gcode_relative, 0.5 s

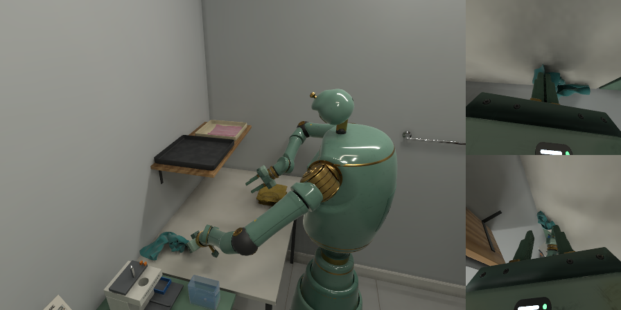R 453 -20 217, 67 51 -54, -55 -14 -82, 40. L 594 318 32, 70 -11 -71, 21 98 5, 2. Base. Camera -152 1092 1010, 48 -76 -43, -85 -52 -3

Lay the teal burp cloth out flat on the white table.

T2 G91 G1 X-20.8 Y-5.0 Z33.7 A7.7 B-0.2 C-2.4 S2.9
